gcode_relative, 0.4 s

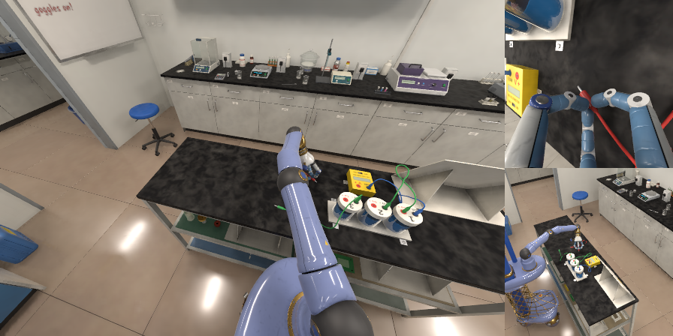R 630 18 34, -24 -52 -82, 34 75 -58, 7, tips 0 -9 130, 12 5 133, -12 5 132. Base. Head 15 47. Camera 17 172 704, 66 18 -73, 26 -97 0

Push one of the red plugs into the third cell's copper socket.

G91 G1 X-3.3 Y5.7 Z21.1 A1.6 B-1.9 C-0.8 S0.0
M100 (index) -0.1 0.9 0.0
M100 (middle) 0.0 0.9 0.0
